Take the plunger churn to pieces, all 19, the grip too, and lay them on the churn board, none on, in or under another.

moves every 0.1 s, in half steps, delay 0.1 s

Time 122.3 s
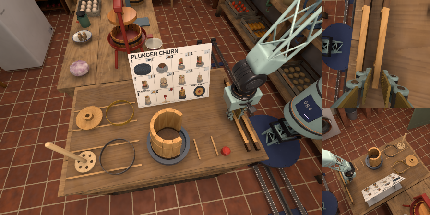C559 R592679343525597504405526485024e613487346

hold
hold
R497484500
R492468500
R487450498
R482442498
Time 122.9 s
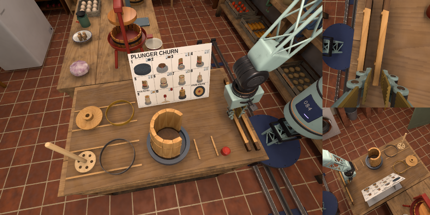C559 R591674343525597504404525485024e615485346

R478432496500498500500
R473428494500494500504
R462424491499486501500
R454420488497480503500
R450414486497476503500
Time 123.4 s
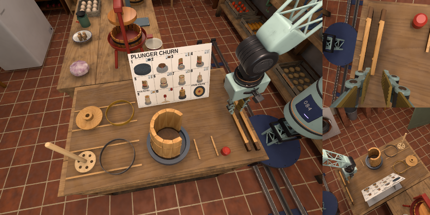C559 R585657342523597504405524480028e627475347

R447414486497474505500
R446416484497474505500
R446416484497474505500
R443416484497474505500
R441416483497474505504
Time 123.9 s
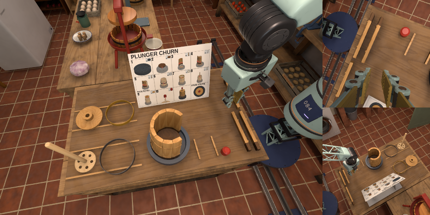C559 R569632338517598506412517455028e638467346

R434424481497474505500
R425438479495474507500
R414456475495476507500
R407472474497476505500
R400494469497478505500
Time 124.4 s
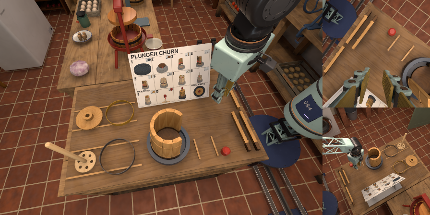C559 R550614332510599505424511436032e640465345

R398506470497482505500
R398514470497482505503
R401516471497482508503
R404520471497482508503
R412524474497484508497
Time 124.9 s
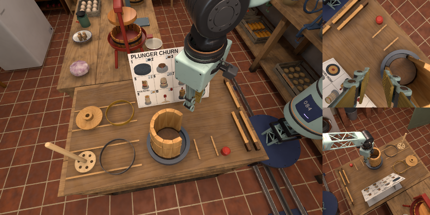C559 R524616325507600505437508423035e624478341

R437538484497490508500
R472546493498494507500
R492546500
R497548500
R500538500
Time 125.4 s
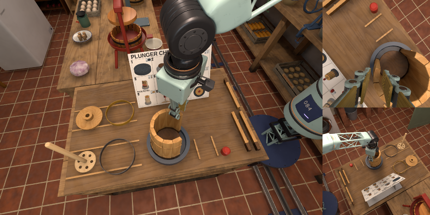C559 R512626322504600504442506419030e613488338

R501526501
R500512500
hold
R500500500
hold
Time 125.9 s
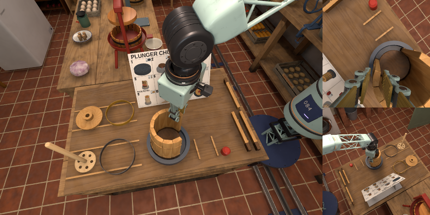C559 R513631322503600504442505419030e612490338

R500500500500500500470
hold
hold
hold
hold
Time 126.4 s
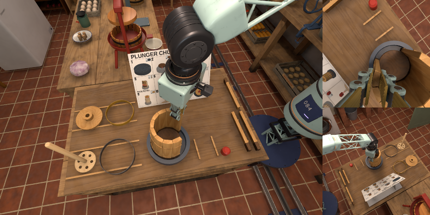C559 R513631322503600504442505419015e612490338

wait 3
R500492500
R499482501
R500468500
R500460500
R503446503
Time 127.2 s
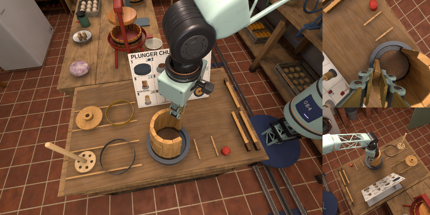C559 R513627322503600504442505419015e613488338

R509440510500504500500
R535454533500510500500
R562478554499518501500
R582492558501522501500
R591496550504524502500
